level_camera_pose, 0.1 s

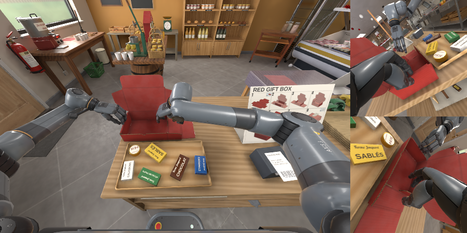R -28 450 415, 26 92 30, -96 20 22, 56, tips 17 26 124, 30 110 121, 6 87 124, -15 79 121. L -297 473 421, 34 94 -4, -94 34 -2, 9, tips 16 -34 124, 25 -59 124, 6 -60 125, -14 -59 121. Base. Head 0 46. Camera 1381, 0 72 70, 100 0 0
R493613354526592530404520522056t500500500i500500500m500500500r500500500 L426618355534594496406534498009t500500500i500500500m500500500r500500500 B500500500 E500500

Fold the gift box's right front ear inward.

R498612348530592525408521534056m500500499 L426622355533594495406533497016t501500500i500501501m500485505
